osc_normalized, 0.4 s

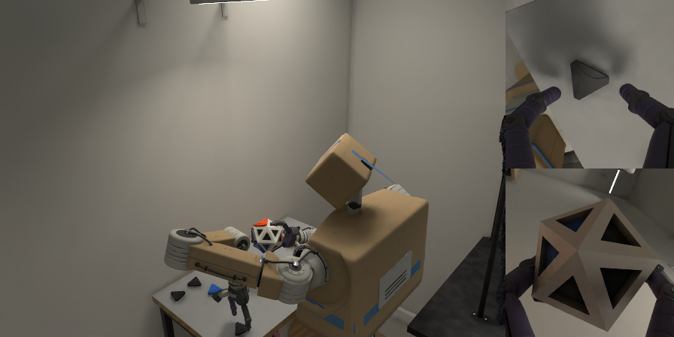R 407 -29 193, 23 89 39, -28 -32 90, 87, tips 0 -51 145, 0 52 146. L 291 239 45, 2 0 -100, 96 -27 2, 65, tips 0 42 146, 0 -40 146. Base. Camera -529 935 1020, 67 -64 -38, -71 -70 -5

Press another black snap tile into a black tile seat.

[0.000, 0.000, 0.000, 0.000, 0.000, 0.000, -0.14, 0.000, 0.000, 0.000, 0.000, 0.000, 0.000, 0.007, 0.007, -0.051, 0.000, 0.000, 0.000, 0.07, 0.000, -0.032, 0.000, 0.000, 0.028, 0.001, 0.000, 0.000, 0.000]
